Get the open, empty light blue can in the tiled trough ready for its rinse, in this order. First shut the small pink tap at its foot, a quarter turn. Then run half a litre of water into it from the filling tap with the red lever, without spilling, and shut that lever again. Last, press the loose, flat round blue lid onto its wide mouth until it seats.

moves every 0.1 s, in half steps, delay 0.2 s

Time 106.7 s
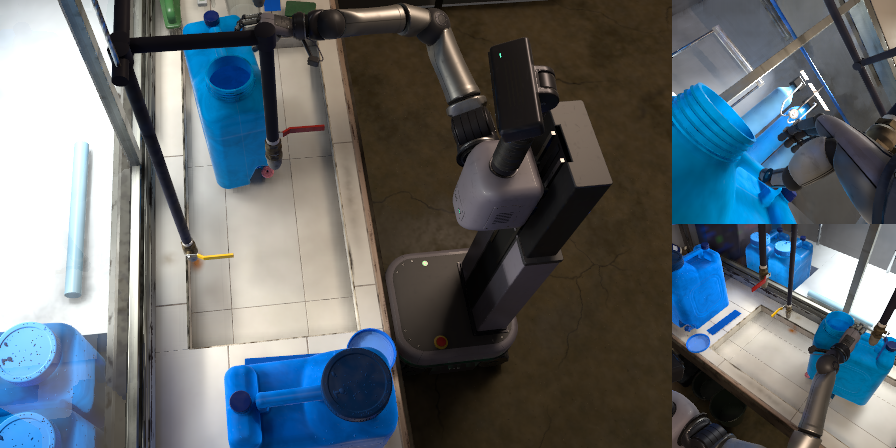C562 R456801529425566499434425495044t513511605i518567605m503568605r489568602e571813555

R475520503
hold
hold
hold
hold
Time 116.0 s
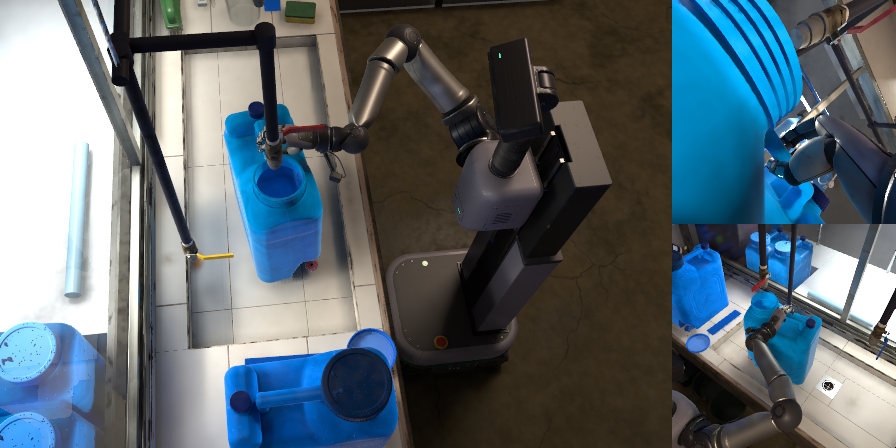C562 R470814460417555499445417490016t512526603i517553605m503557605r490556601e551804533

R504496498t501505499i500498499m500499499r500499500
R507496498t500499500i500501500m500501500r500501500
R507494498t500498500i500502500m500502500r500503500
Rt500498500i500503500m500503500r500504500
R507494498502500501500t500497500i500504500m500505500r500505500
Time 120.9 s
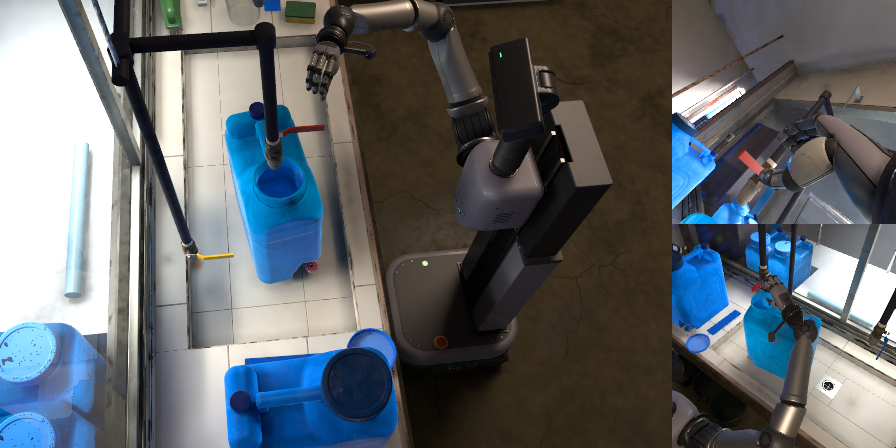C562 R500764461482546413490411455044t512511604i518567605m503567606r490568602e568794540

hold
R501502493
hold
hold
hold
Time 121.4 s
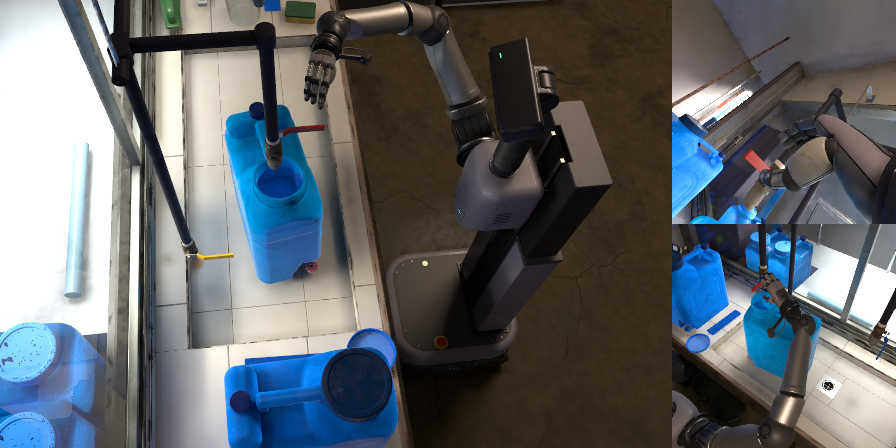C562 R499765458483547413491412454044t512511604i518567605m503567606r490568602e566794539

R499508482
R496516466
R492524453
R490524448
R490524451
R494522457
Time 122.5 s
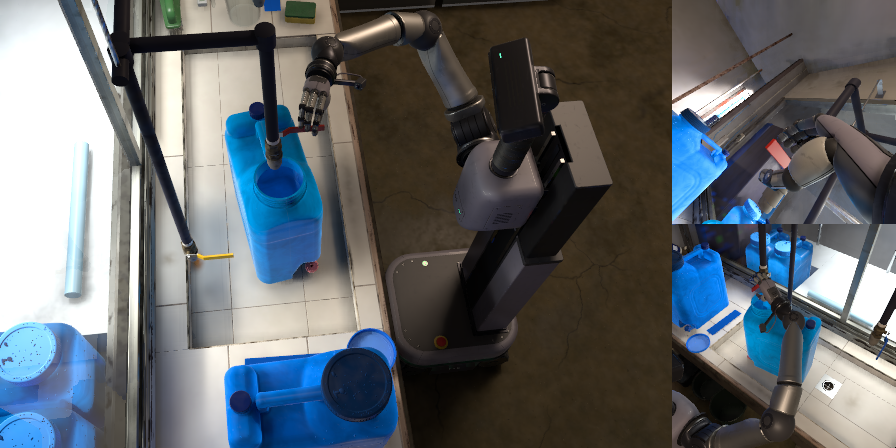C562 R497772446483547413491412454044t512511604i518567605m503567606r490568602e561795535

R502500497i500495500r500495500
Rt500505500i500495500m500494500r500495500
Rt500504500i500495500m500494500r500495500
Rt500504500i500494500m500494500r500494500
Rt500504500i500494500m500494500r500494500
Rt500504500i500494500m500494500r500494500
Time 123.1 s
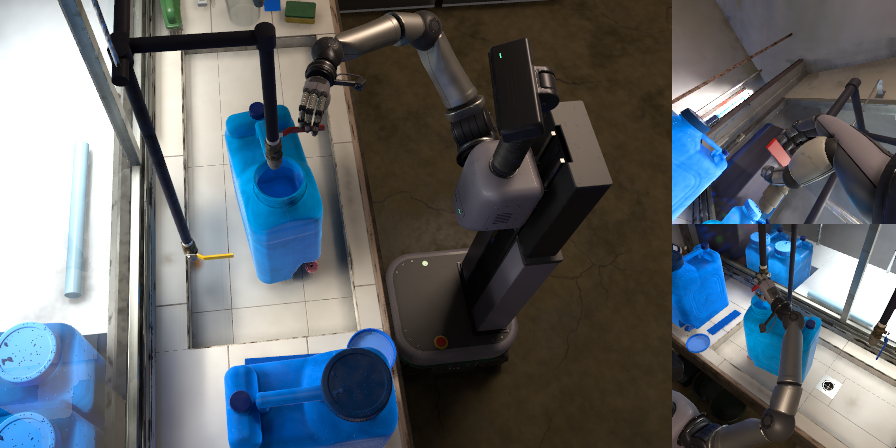C562 R497772446483547413491412454033t512516604i518562605m503561606r490562602e561795535

Rt500504500i500494500m500494500r500494500
Rt500504500i500494500m500494500r500494500
Rt500504500i500494500m500494500r500499499
Rt500504500i500494500m500494500r500500499
Rt500504500i500494500m500493499
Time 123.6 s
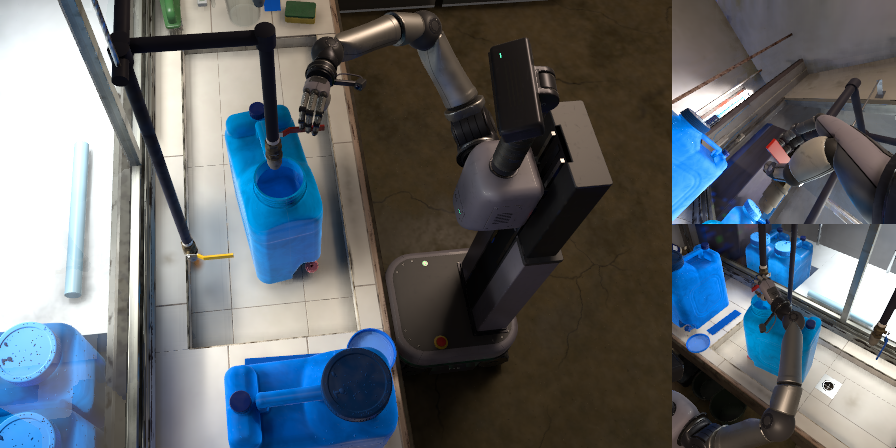C562 R497772446483547413491412454019t513521604i518553606m503552606r490555603e561795535

Rt500504500i500494500m500499499
Rt500505500i500494500
Rt500505500i500498499
Rt500503500i500498499
Rt501511496i499487495m500495498r500498499
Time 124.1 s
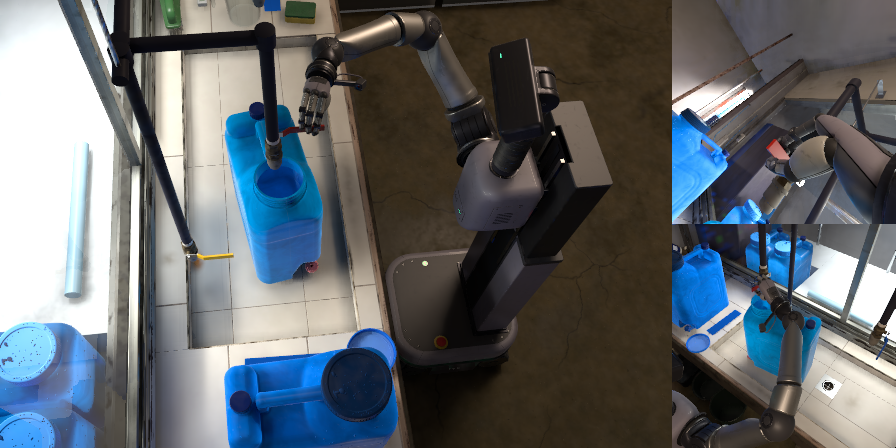C562 R497772446483547413491412454008t513527604i518547607m503548606r490555602e561795535

Rt503523490i498480492m501491497r500497499
Rt504532483i498476488m501489495r500496499
Rm501492496
R500498503500500497500i498480490r500496499
R499488504500500487500i498482491
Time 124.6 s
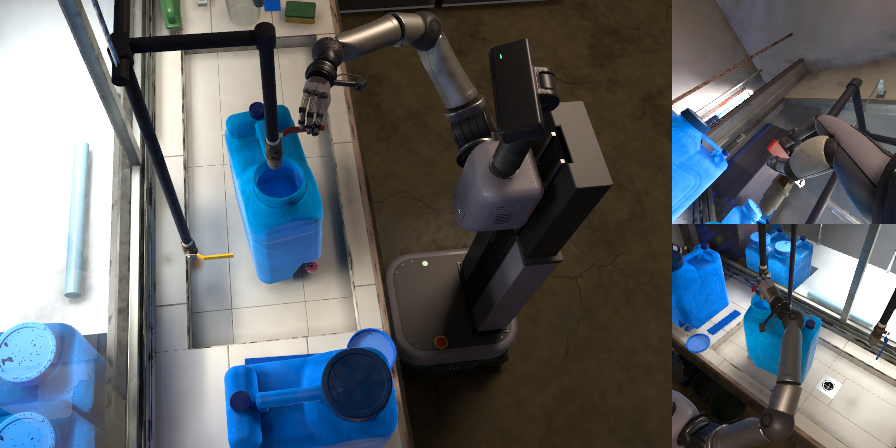C562 R497772445483547413491412454002t513529604i518543605m504544604r489554602e561795535

R498478503503502474500
R495468503503502464500
R493464502504502460500
R490462503505500458500
R489464501505502458500t505530484i498483492m500496498r501495499
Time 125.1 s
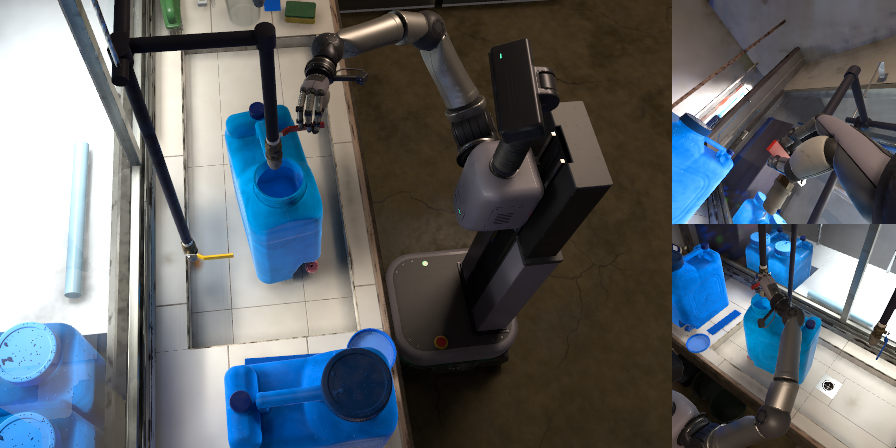C562 R497769445491551414478415452001t512529604i518542605m504544604r489554602e562792532

R486464502505502458500
R486468502504502460500
R488476503502502471500
hold
hold
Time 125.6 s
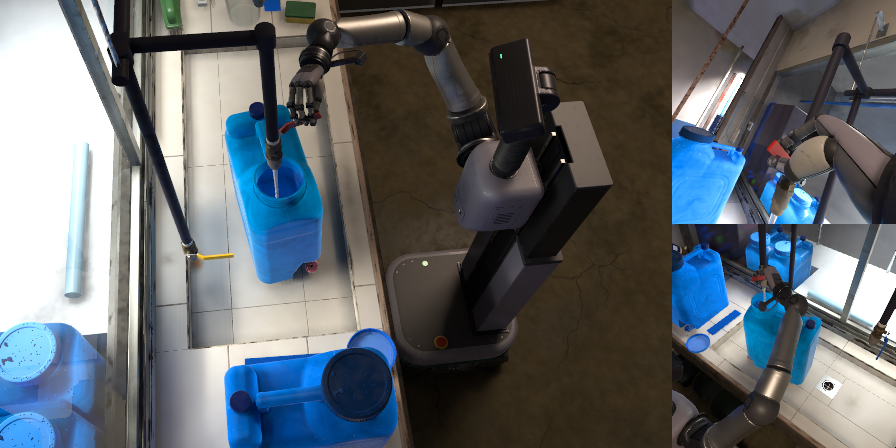C562 R495763445507554416453428449002t512529604i517543606m504544604r490553602e563786523

hold
hold
hold
hold
hold
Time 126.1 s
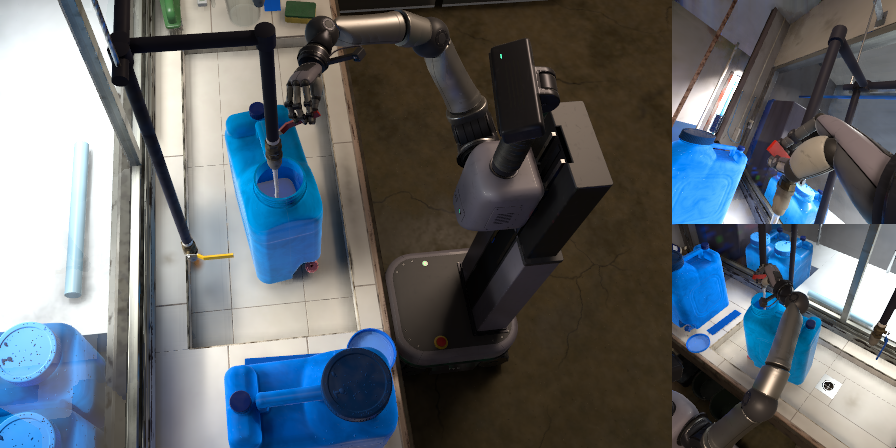C562 R495762445509555417450430449002t512529604i517543606m504544604r490553602e562785521

hold
Rt506531484i499482491r500494498
hold
hold
hold
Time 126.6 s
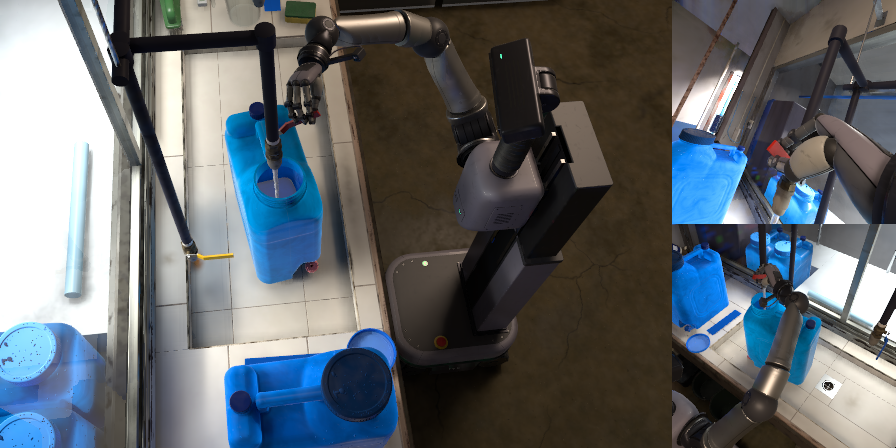C562 R495762445509555417450430449002t513529604i517542605m504544604r490553602e562785521

hold
hold
Ri499484492m499497499
hold
hold
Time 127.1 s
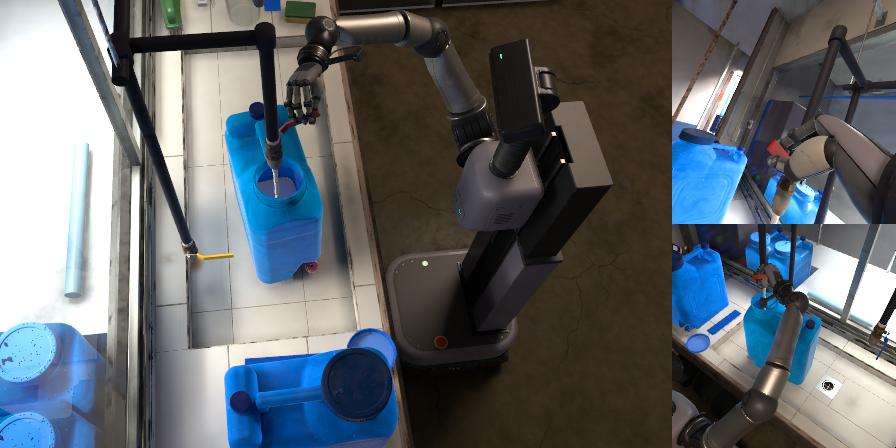C562 R495762445509555417451430449001t513529604i517542605m504544604r490553602e562785521

hold
hold
hold
hold
hold
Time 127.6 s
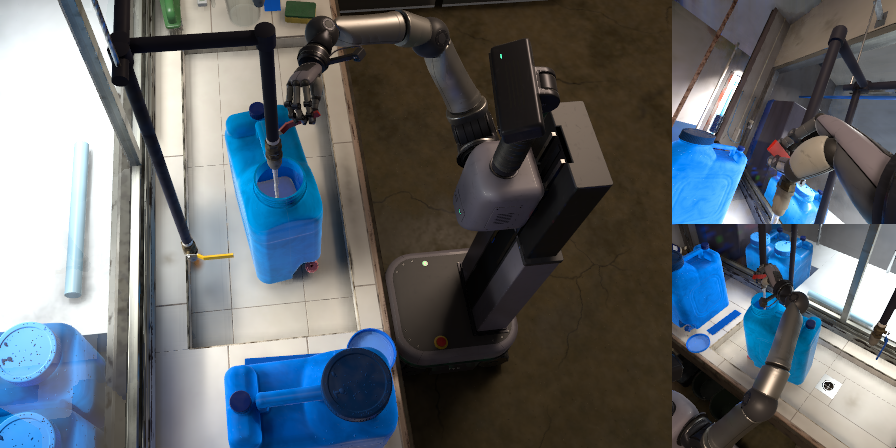C562 R495762445509555417451430449002t513529604i517542605m503544605r489553602e562785521

hold
hold
hold
hold
hold
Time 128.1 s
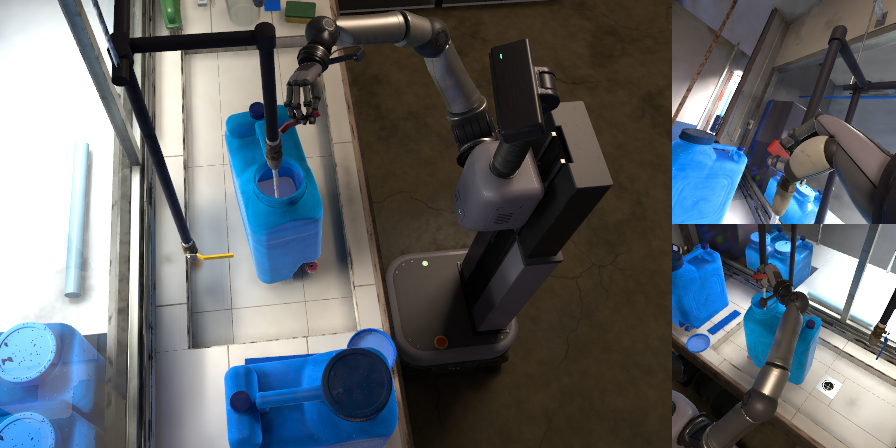C562 R495762445509555417451430449002t513529604i517542605m503544605r489553602e562785521

hold
hold
Ri499485493m500498499r501493497
hold
hold
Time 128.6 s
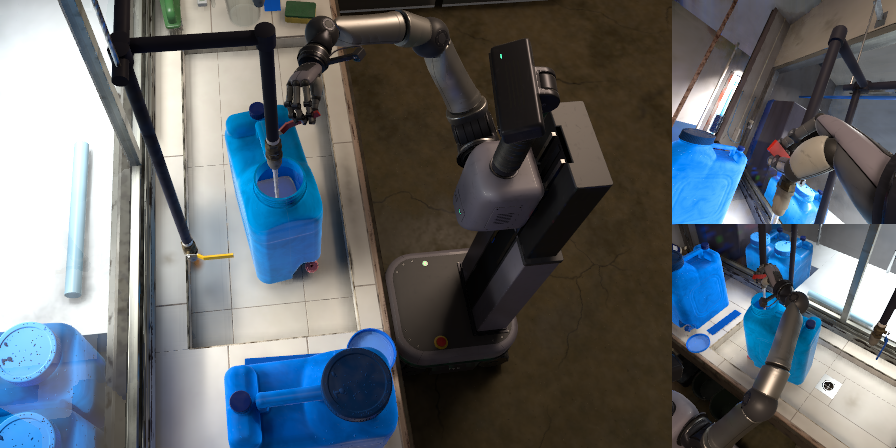C562 R495762445509555417451430449002t513529604i517542605m503544605r489553602e562785521

hold
hold
hold
hold
hold
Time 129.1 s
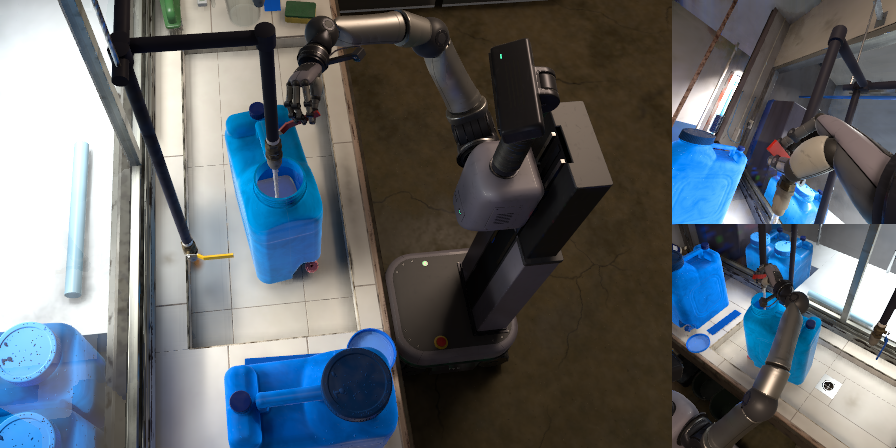C562 R495762445509554417451430449002t513529604i518542605m503544605r490553601e562785521

hold
hold
hold
hold
hold
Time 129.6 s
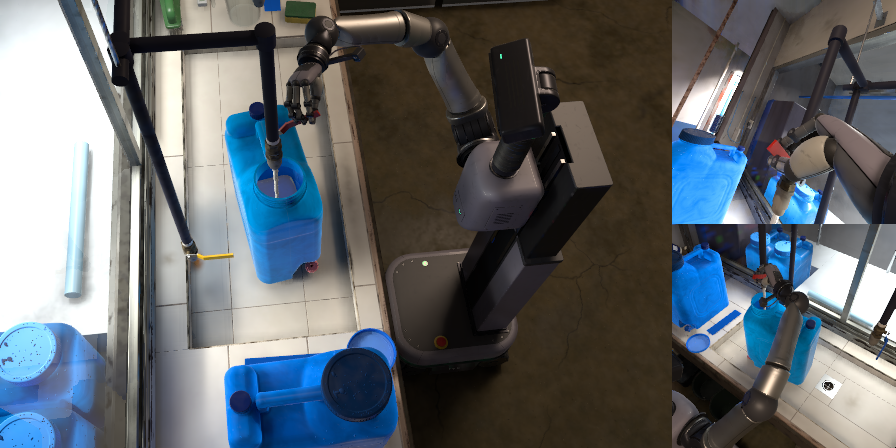C562 R495762445509554417451430449002t513529604i518542605m503544605r490553601e562785521

hold
hold
hold
hold
hold
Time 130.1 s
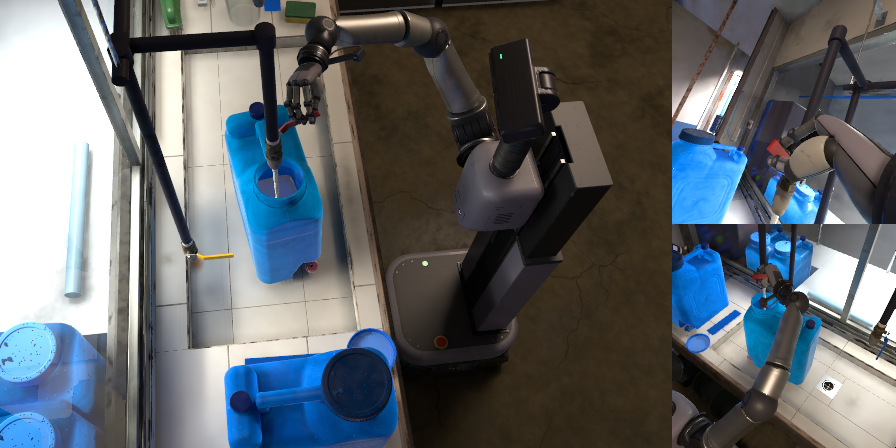C562 R495762445509554417451430449002t513529604i518542605m503544605r490553601e562785521

hold
hold
hold
hold
R500498503499500502500
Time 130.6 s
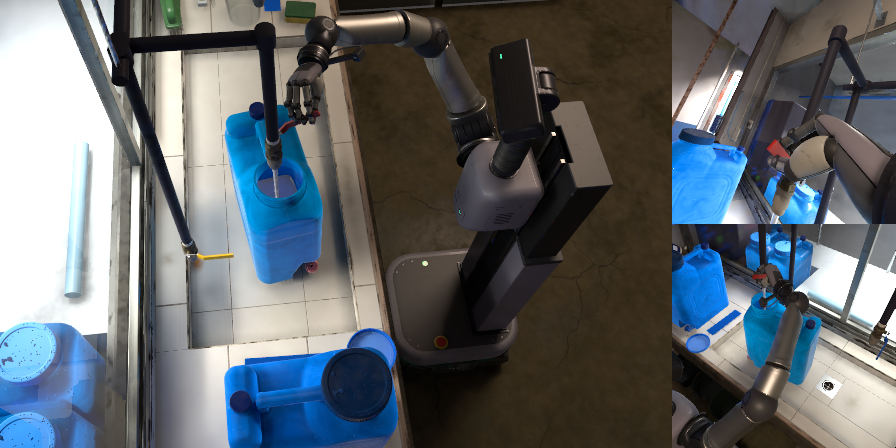C562 R495762445509554417451430449002t513529604i518542605m503544605r490553601e562785521

R505506504498500512500
R509514505496500525500
R513522506495500535500
R513526506496502537500
R512528507494502539500t505527485i498481491m501497498r500493497
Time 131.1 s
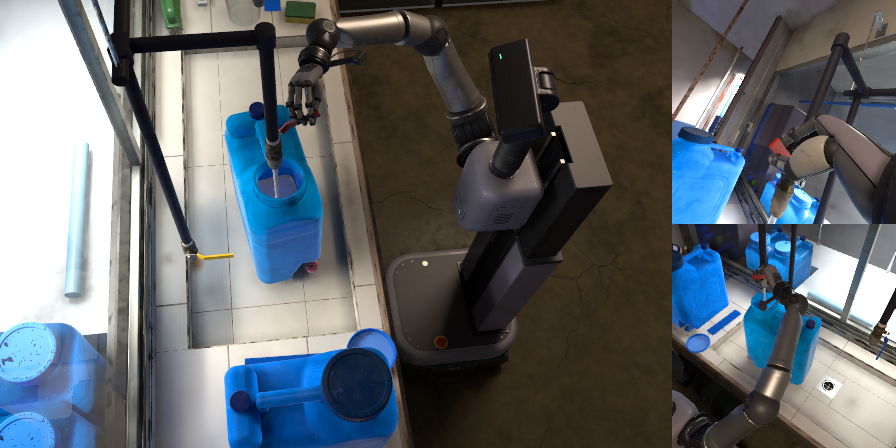C562 R495763445504554416457425450000t514532603i518544606m503544605r490554601e563786523

R511530506496502540500
R508530506496500540500
R507530508494500539500
R505530507494500539500
R502530507494500536500
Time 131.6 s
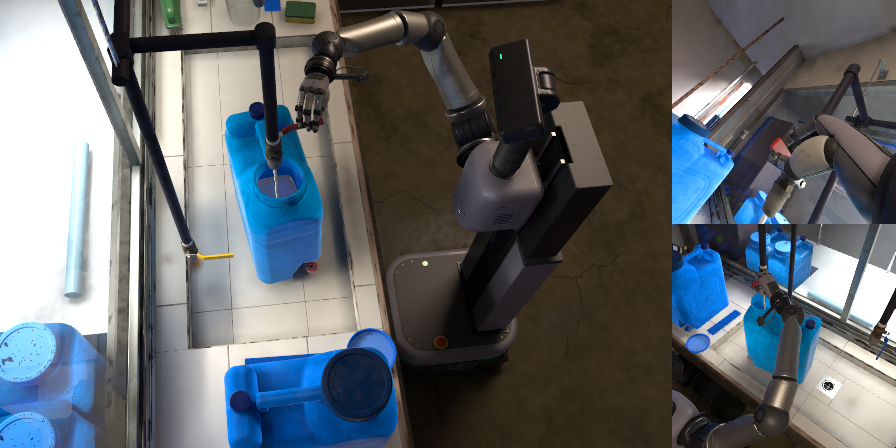C562 R497769445489550414481414452000t514533603i517544606m504544604r489554601e562791531

R501522506496500527500t504525486i499480491m500499500
hold
R499506507
Rt503522488i498478489m500495496
hold
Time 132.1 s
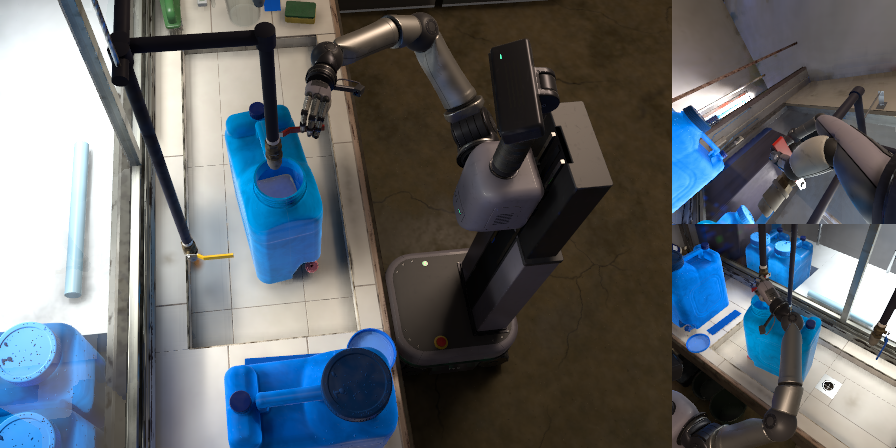C562 R497773444479545413499411454000t514535602i518546607m504543604r490553601e560797536

hold
R500496510499502492500t501511495i499490496m500499500r500497499
R500490510501502486500t500499500i500502501m500501501r500501500
R500490510500502487500t500498500i500503501m500502501r500502500
R500490513t500498500i500504501m500504501r500503500
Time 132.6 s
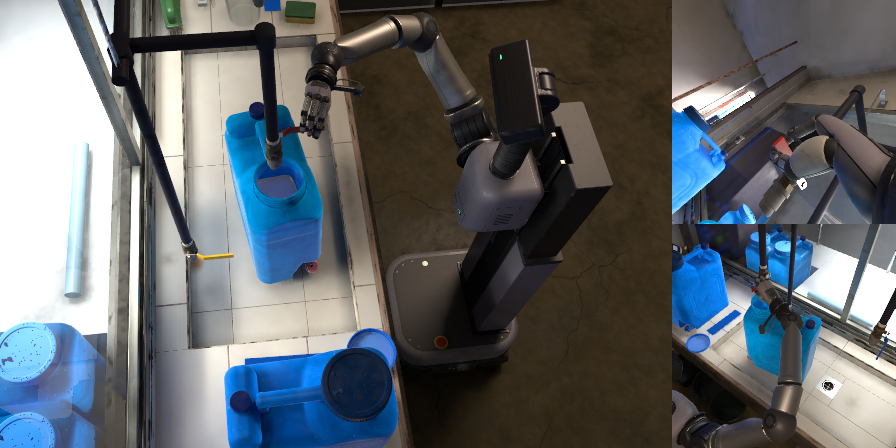C562 R497773444480546413497411454000t514535602i518544606m503542602r490552601e560797536

R503484528t500498500i500504500m500504500r500504500
R508474545t500493501i500513500m500511501r500508500
R513462564t500481501i499519498m500516500r500516501
R516454579t499475500i499516498m501520498e534492522
R517462572t499483501i499510499m500515500
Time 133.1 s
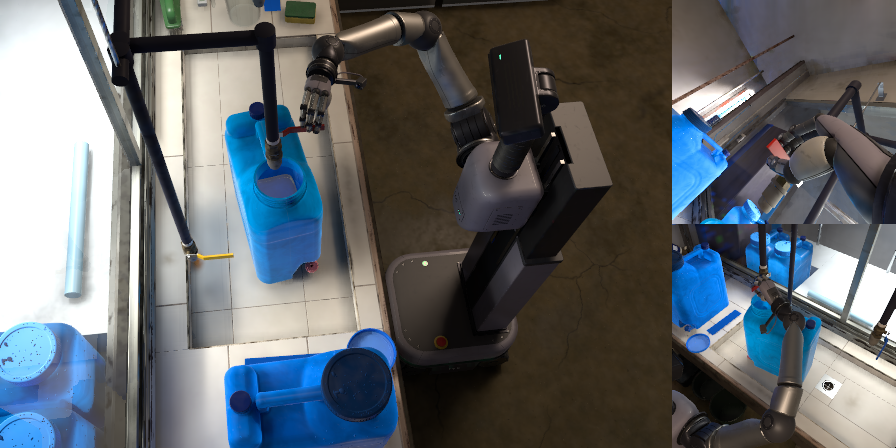C562 R497771448482547414493412454015t513527603i518554607m503554606r490560601e562796536

R513472548t499495501m500507501r500501500
R507484523m500500501r500497500
R504492511t500504500m500498500r500496500
Rt500502500
hold
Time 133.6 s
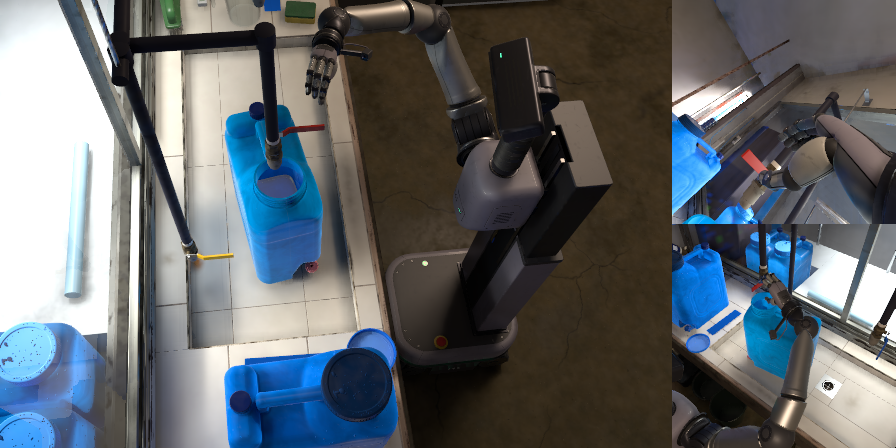C562 R500764461482546413492411454046t512510605i517568605m503568605r489570602e567795540

hold
R501498496
R500502497501504498500
R497512498502510497500
R494522501504522495500
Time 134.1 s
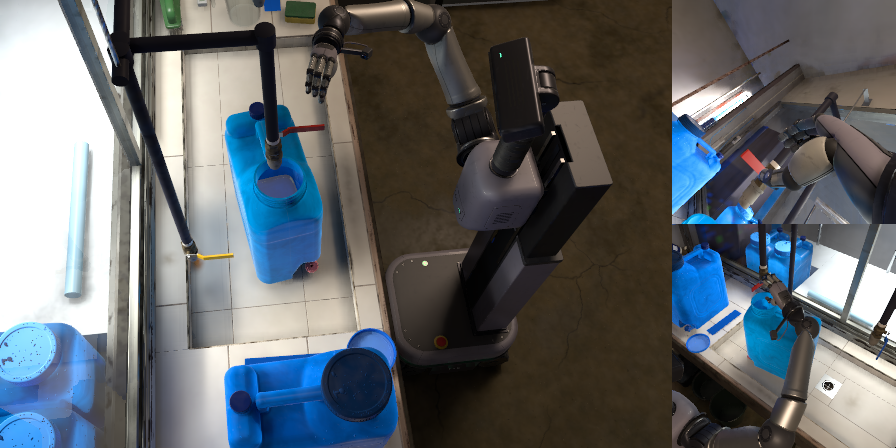C562 R500764461482546413492411454044t512511605i517568605m503568605r489568602e567795540

R492534501507530495500e528508525
R489542501508538493500e534508527
R487546500509542492500e536506526
R487546500509544492500e540496517
R487548500509544492500e538492510
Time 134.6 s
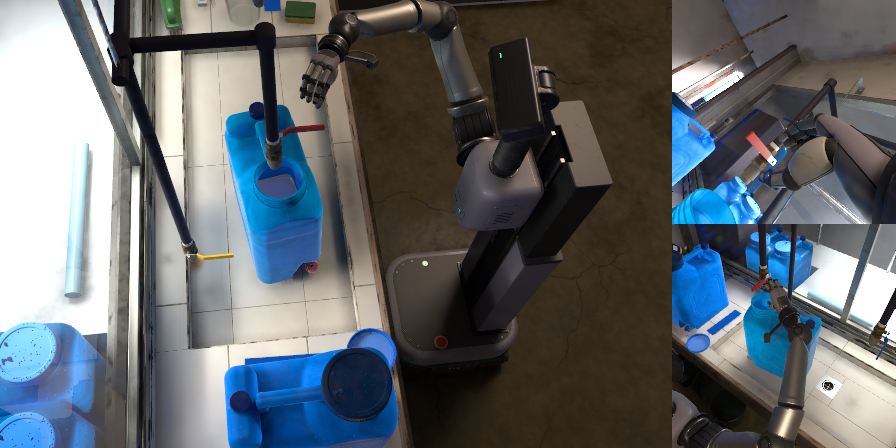C562 R497771462468551420480414454044t512511605i517568605m503568605r489568602e572795544

R487544500509540492500e529496508
R489534501508534493500e517502508
R492526501507526495500e507504508
R493522499505522497500e503504505
R494522498504522495500e501504506
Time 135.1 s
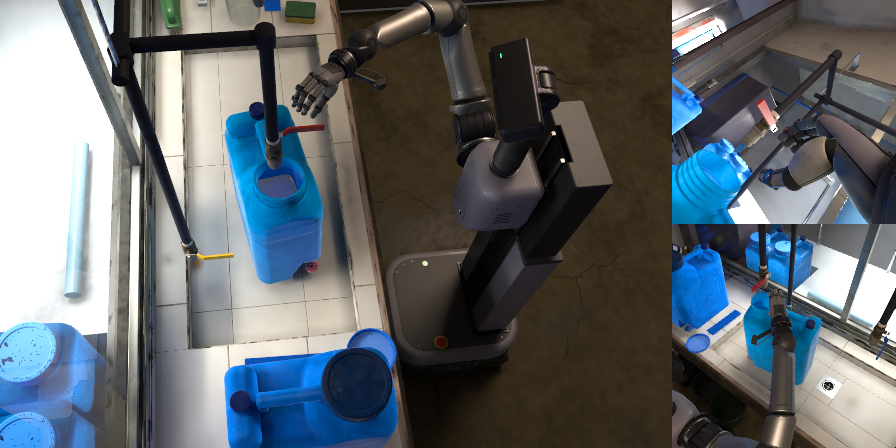C562 R494780463449558436461418457044t512511605i517568605m503568605r489568602e578795547

R494524495504522495500e498504503
R492524497504524495500e499502502
R490526500505526497500e501496496
R487532500507532495500e502490491
R486538499507538495500e493492489
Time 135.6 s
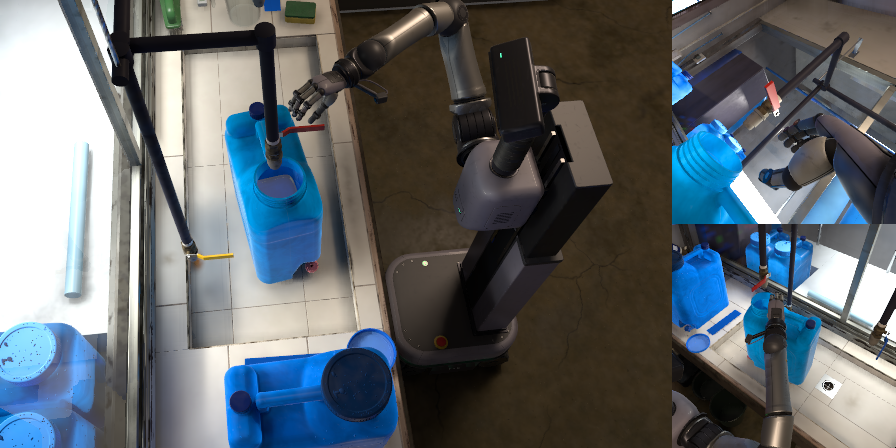C562 R492786463442562447451421462044t512511605i517568605m503568605r489568602e578796547

R483542499508542493500e482494488
R481544498508544493500e472496483
R476548498508542493500e461500479
R469554493507538495500e449506477
R466552491504526495500e445514482
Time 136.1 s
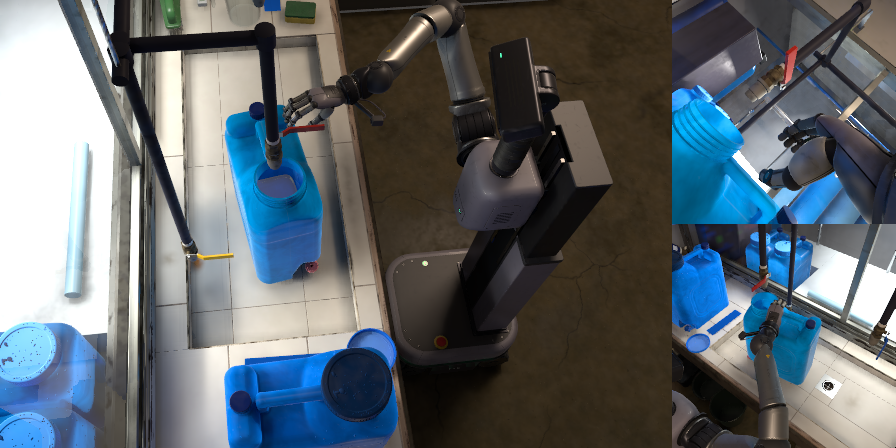C562 R488795464433567469438426473044t512511605i517568605m503568605r489568602e576795545

R465544490e450520489
R475528493e467518494
Re481512498
hold
hold
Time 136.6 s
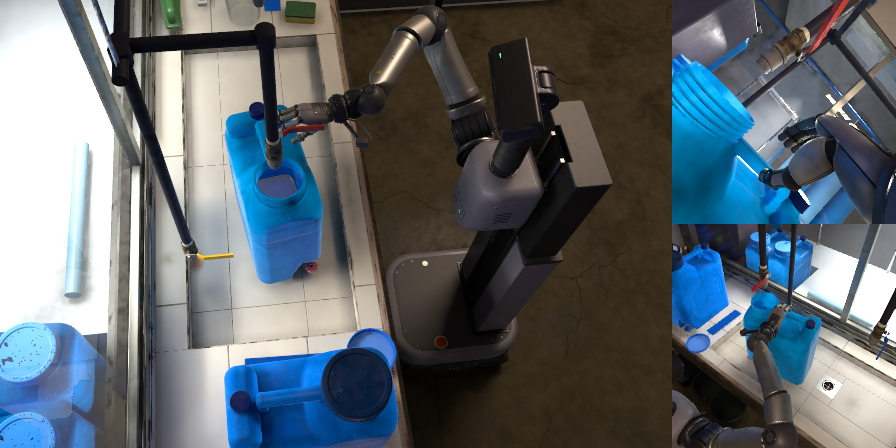C562 R481805463431570480433428481044t512511605i517568605m503568605r489568602e566797542

hold
hold
R488514493
R473528489
R463538486
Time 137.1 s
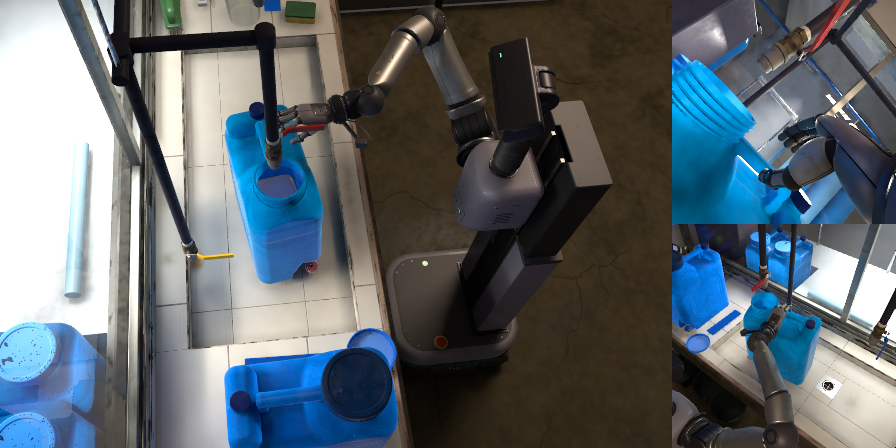C562 R481805463431570480433428481044t512511605i517568605m503568605r489568602e565798542

R460540486
R464536487
R470530489
R481518492
hold
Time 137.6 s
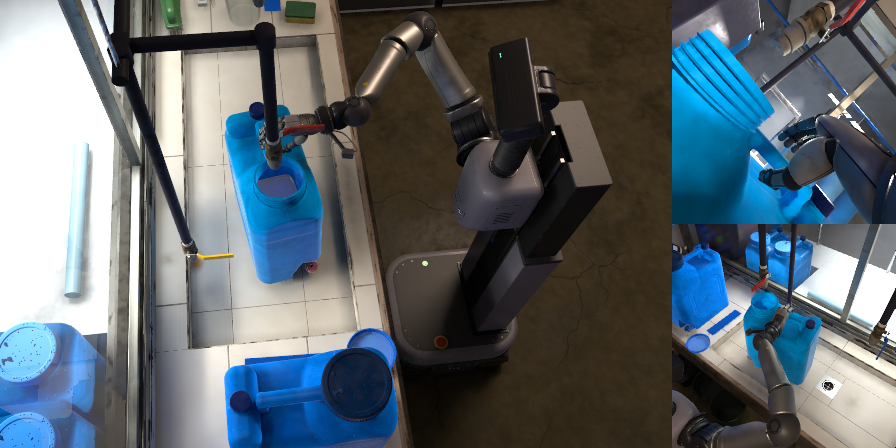C562 R473813461431570480433428481044t512511605i517568605m503568605r489568602e560799539

hold
hold
Rt500504500i500496500m500496500r500496500
Rt500511500i500488500m500488500r500488500
Rt500511500i500488500r500488500
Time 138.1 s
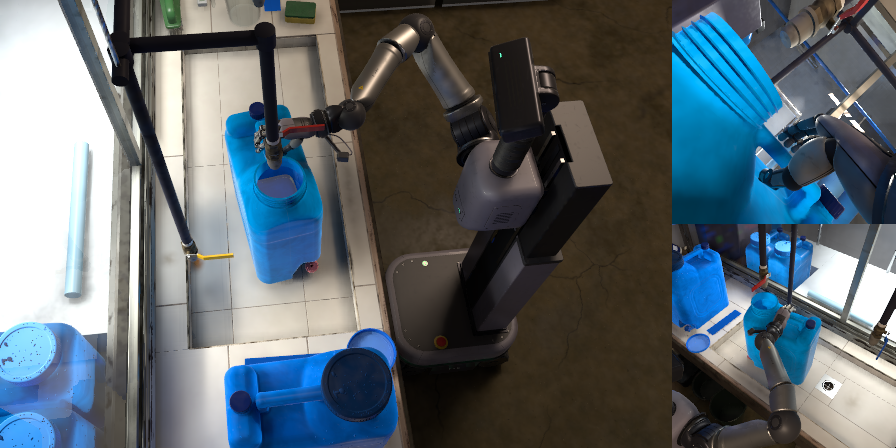C562 R472815461431570480433428481044t512511605i517568605m503568605r489568602e558800538

Ri500492500m500493500r500493500
R502500497t501507498i500497499m500499499r500498499
Rt502516495i500491497m500497498r500496499
Rt503526489i500485494m500493497r501494498
Rt503526489i500483494m500492497
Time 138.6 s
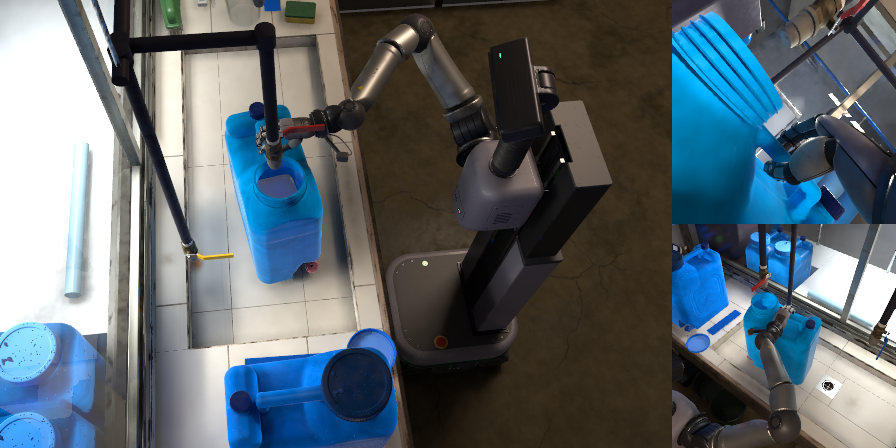C562 R471815460431570480433428481023t513523604i517558605m503558605r489560602e558800538

Rt503525489i499482494m500490497r501494498
Rt502523491r500494499
hold
R508484493
R507476491r500495499
